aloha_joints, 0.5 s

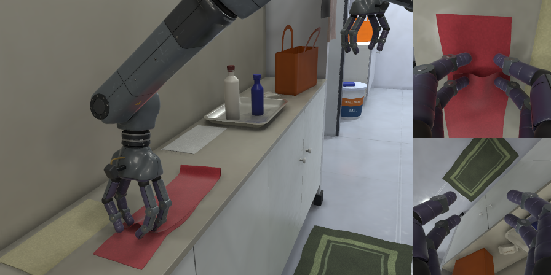R joints 96 30 -83 97 96 -99 -23, 644 -40 1124, 0 0 -100, 0 100 0, 79, tips 22 -49 176, 22 49 176, -22 49 176, -22 -49 176. L joints 11 111 -69 71 -57 51 4, 256 855 870, -16 16 -98, 69 73 1, 34, tips 22 27 176, 22 -26 176, -22 -32 176, -22 32 176. Torso joints 676. Camera -434 884 1320, 89 -26 -36, -31 -95 -7
[0.197, 1.944, -1.204, 1.235, -0.995, 0.890, 0.063, 0.22, 0.022, 0.027, 0.176, 0.022, -0.026, 0.176, -0.022, -0.032, 0.176, -0.022, 0.032, 0.176, 1.668, 0.532, -1.454, 1.686, 1.674, -1.726, -0.404, 0.52, 0.022, -0.049, 0.176, 0.022, 0.049, 0.176, -0.022, 0.049, 0.176, -0.022, -0.049, 0.176, 0.676]

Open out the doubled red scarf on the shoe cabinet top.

[0.194, 1.939, -1.202, 1.233, -0.999, 0.888, 0.066, 0.10, 0.022, 0.017, 0.176, 0.022, -0.017, 0.176, -0.022, -0.024, 0.176, -0.022, 0.024, 0.176, 1.668, 0.529, -1.454, 1.683, 1.674, -1.726, -0.404, 0.53, 0.022, -0.050, 0.176, 0.022, 0.050, 0.176, -0.022, 0.050, 0.176, -0.022, -0.050, 0.176, 0.675]
